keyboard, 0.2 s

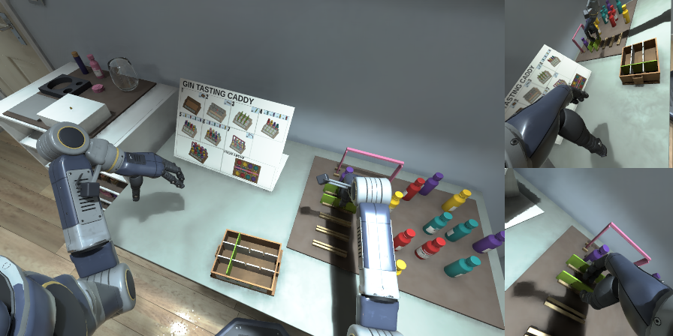R 285 641 395, 0 100 0, 37 0 93, 20, tips 15 29 124, 23 64 125, 7 64 126, -10 40 66, -22 39 59. L -249 527 351, 0 100 0, -92 0 -39, 96, tips 15 12 123, 21 -106 124, 4 -106 125, -13 -107 122, -28 -104 102. Base. Camera 710, 0 78 63, 100 0 0

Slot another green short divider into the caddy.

R> f9
